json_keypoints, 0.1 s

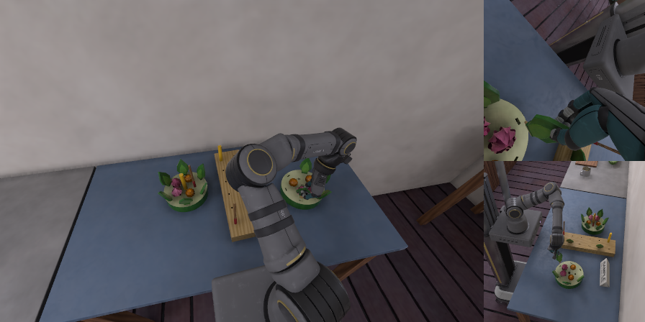R 369 -170 144, 43 17 -88, -85 39 -34, 4, tips 13 28 104, 18 45 105, 4 44 105. Base. Camera 17 140 746, 66 -15 -74, -23 -97 0
{"arm": {"points": [316.6, -190.5, 250.2, 378.8, -174.4, 148.2, 358.7, -165.2, 140.1], "thumb": [12.7, 28.4, 104.3], "index": [17.8, 45.1, 104.9], "middle": [3.6, 44.1, 105.0]}, "base": [0.0, 0.0, 0.000]}

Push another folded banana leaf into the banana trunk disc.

{"arm": {"points": [315.3, -192.6, 236.2, 377.5, -181.9, 133.6, 361.3, -172.4, 126.8], "thumb": [12.6, 37.7, 101.3], "index": [17.6, 40.4, 103.0], "middle": [3.5, 40.3, 103.3]}, "base": [0.2, 0.0, 0.000]}
